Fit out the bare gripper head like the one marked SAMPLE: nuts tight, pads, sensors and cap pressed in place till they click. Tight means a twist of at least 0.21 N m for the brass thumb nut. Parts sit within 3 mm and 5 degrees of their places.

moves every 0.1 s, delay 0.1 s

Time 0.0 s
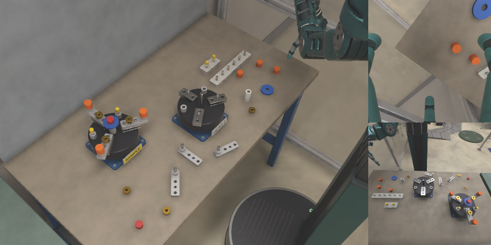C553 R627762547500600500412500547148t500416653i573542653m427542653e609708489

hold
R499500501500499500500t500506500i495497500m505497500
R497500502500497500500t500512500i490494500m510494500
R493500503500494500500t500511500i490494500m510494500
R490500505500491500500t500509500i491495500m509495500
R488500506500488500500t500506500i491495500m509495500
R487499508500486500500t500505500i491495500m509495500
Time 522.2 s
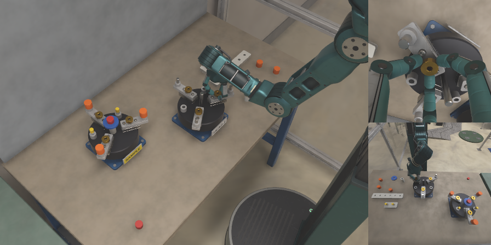C553 R535770491500600500436500423027t500478652i518511652m481511653e579725444

Rm499501499
R499500500500498500500m499500500
R499500500500485500500
R500500499499469500500i501501501
R501500499500460500500t500499500
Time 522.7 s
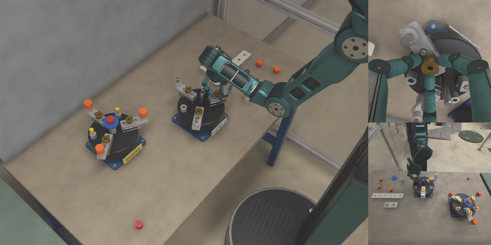C553 R535770492500600500443500418030t500476652i520511652m479512652e580725444

R501500500500458501500
R500500500500458501500m499500500
R500500500500459501500
R500500500500459501500
R500500500500460500500
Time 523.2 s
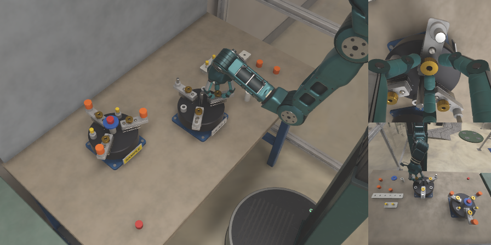C553 R535770491500600499514499401032t500475652i521512652m479512652e591729439

R501500500501474500500i501500500
R501499501501490501500
R500500500
hold
hold
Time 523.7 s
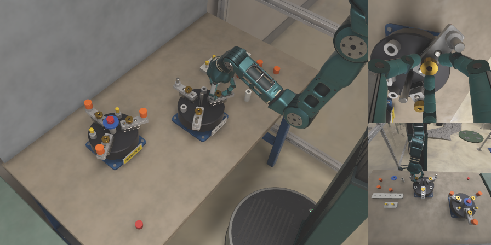C553 R535770491500600500550500414033t500475652i521512652m478512652e595730437

hold
Rt500504500i496497500m504498500
hold
Rt500504500i496497500m504498500
Rt500504500i495497500m504498500
Rt500501499i498499499m502499499
Rt500506497i492495495m508495496
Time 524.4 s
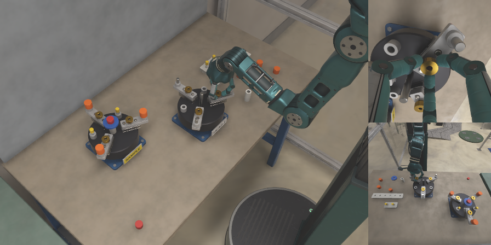C553 R535770491500600500550500413025t500479653i518510653m482510653e595730437

Rt500511495i486492492m514492493
Rt500513494i484491491m516491491
R500500500500506500500m515491492
R500500500500518500500
R500500500500529500500
R500500500500533499500
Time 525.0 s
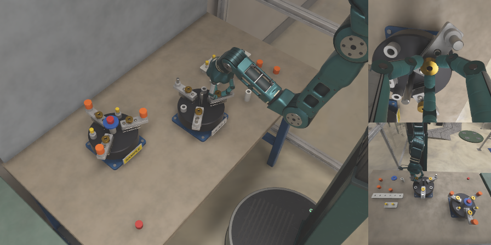C553 R535770491500600500540500408022t500480652i517510652m483510652e594730437

R500499500500534499500
R500499500500534500500
R500499500500533500500
R501499500500533500500
R501499500500533500500
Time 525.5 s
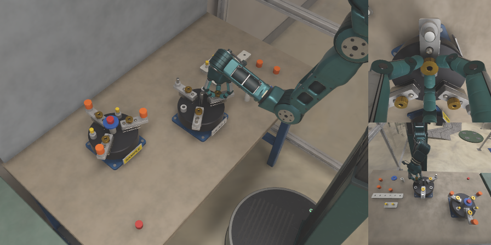C553 R535770491500600500480500402022t500480652i517510652m483510652e587728440

R500499500500534499500
R500499500500527499500
R501499500500514500500
hold
hold
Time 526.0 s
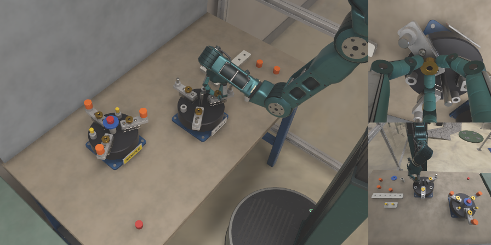C553 R535770491500600500436500423022t500480652i517510652m483510652e580725444

Rt500509496i488492494m512493494
Rt500504499i495497498m505497498
Rt500499500i501500500m499500500
Rt500499500
R500500500t500498500i501501500m499501500
Rt500498500i502501500m499501500
hold
Rm499500499
Rm499501500
Rt500499500i501501500
R500501500499498500500
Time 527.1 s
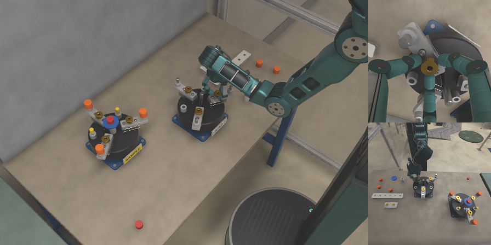C553 R535770491500600500436500423029t500477652i520512652m480511652e580725444

R500501500499485500500t500499500m499501500
R500501500500469500500
R500500499500460500500
R501499498500458500500
R501500499500458500500
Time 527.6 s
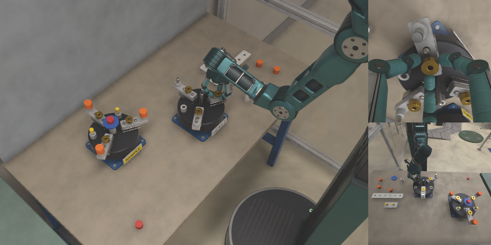C553 R535770491500600499468499405032t500476652i521512652m478513652e584727441

R500500500500458501500
R500500501500459501500
R500500500501461501500
R500500500501474501500
R500500500500489501500
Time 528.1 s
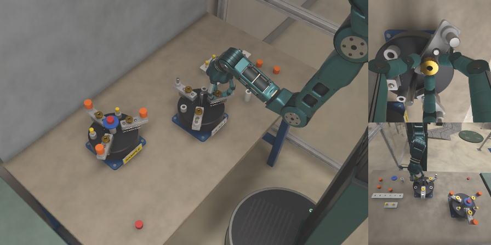C553 R535770491500600500542499409032t500476652i521512652m478512652e594730438

R500500500500498500500
hold
R500500500
Rt500501500i498499500m501499500
Rt500504500i496498500m504498500
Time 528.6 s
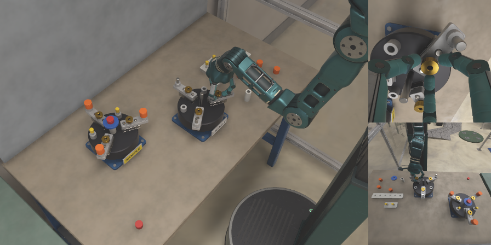C553 R535770491500600500550500413032t500476652i521512652m478512652e595730437

hold
Rt500504500i496497500m504498500
R500500500500501500500t500499500i499500500m504498500
R500500500500512500500t500499500m501499500
R500501500500525500500t500505498i493496497m505497497
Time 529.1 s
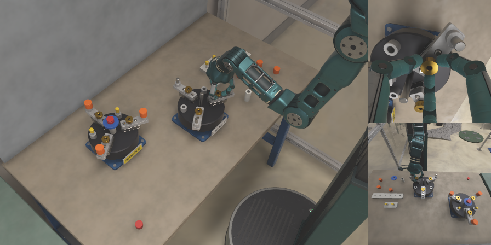C553 R535770491500600500548500412026t500478653i518511653m482510653e595730437

R500501500500532500500t500510496i488493494m510494494
R500500500500534500500t500511496i487493494m512493494
R500500500500534500500i489494495m511494495
R500500500500533499500
R500500500500533499500
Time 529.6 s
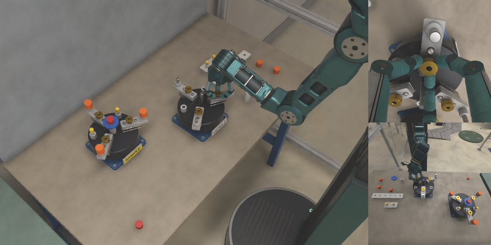C553 R535771491500600500492500400023t500479652i516509652m483510652e589729439

R500500500500533500500
R500500501500533500500
R500500501499532500500
R500499501500521500500t500510496i488494494m512493494
R500499501500509499500t500511495i487493493m513492493
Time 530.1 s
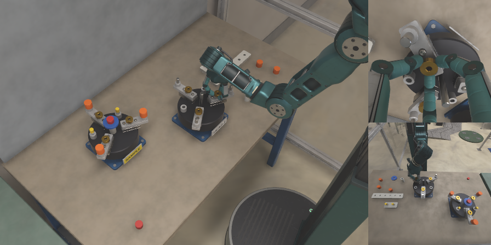C553 R535770491500600500438500421023t500480652i516509652m483510652e581726444

Ri486492493m514492493
Rt500513494i484492491m516491491
Rt500510496i487493494m513493494
Rt500504499i495497498m505497498
Rt500499500i501500500m499500500
Rt500499500i501501500m499501500
Rt500498500i501501500m498501500
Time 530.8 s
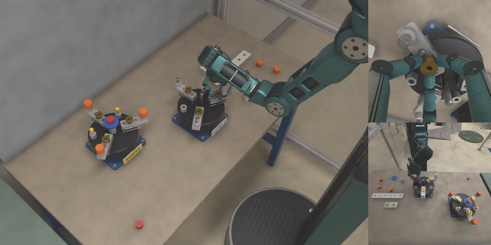C553 R535770491501600500435500424025t500478653i518510653m482510652e579725444

Rt500498500i502501500m498501500
hold
Ri501501499
Ri502501500
Rt500499500i502501500
R500501500500498500500m499501500
R500501500500484501500
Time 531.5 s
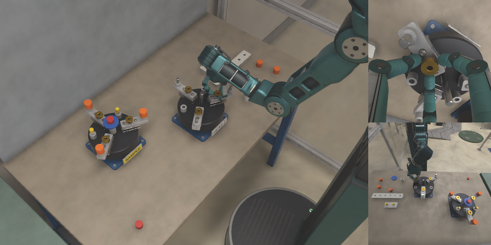C553 R535770491501600500435500424031t500476653i521512652m480512652e579725444

R500500500500468501500
R501500499500460500500
R501500499500458500500
R501500499500458500500
R501500500500458500500
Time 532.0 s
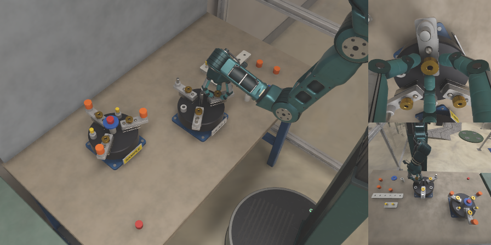C553 R535770491500600500483500401033t500475653i521512653m478513653e587728440

R501501500500458500500
R500501500500460501500
R500500500500474501500
hold
R500500500500498500500
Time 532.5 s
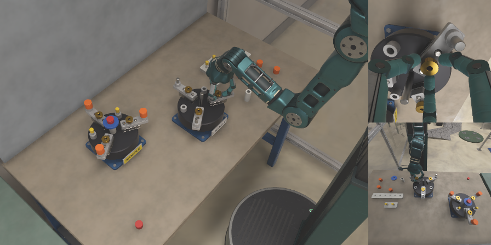C553 R535770491500600500549500413033t500475653i521512653m478513652e594730437

hold
hold
Rt500503500i498499500m502499500
Rt500505500i495497500m504498500
Rt500505500m504498500
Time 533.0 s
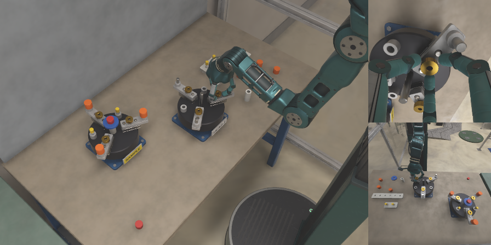C553 R535770491500600500551500414031t500477653i521512653m479512652e594730437

Ri495497500m504498500
Rt500500499i494497499m504497500
Rt500500499i494496499m501500500
R500501500500501500500i493496499
R500501500500512500500i496498499
R499501500500525500500t500506498i494496497m508495497
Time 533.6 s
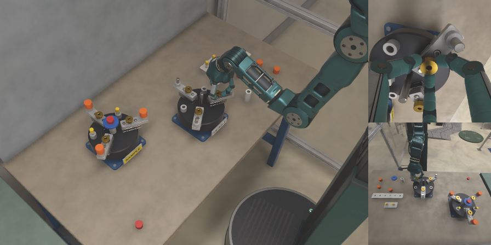C553 R535770491501600500550499413025t500477653i517510654m482511653e594730437

R499501500500532500500t500511496i488493493m515491493
R499500500500534500500t500514494i483490490m519489490
R499500501501534500500
R500500501501534500500m518489490
R500500501500534500500m517490490
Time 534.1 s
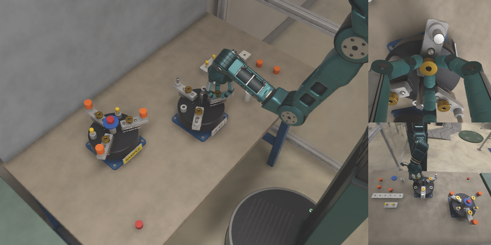C553 R535770491500600500499500400022t500479652i515509653m483510653e589729439

R500500501500533499500m517489491
R500500501500533499500
R500500501500532499500
R500500501500522500500
hold
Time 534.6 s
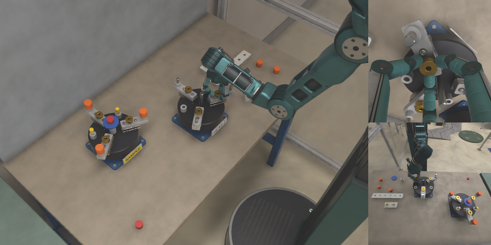C553 R535770491500600500443500418022t500479652i515509653m483510652e581726443

hold
hold
Rt500507497i491495495m510494495
Rt500501500i499499500m501499500
Rt500499500i501500500m499500500
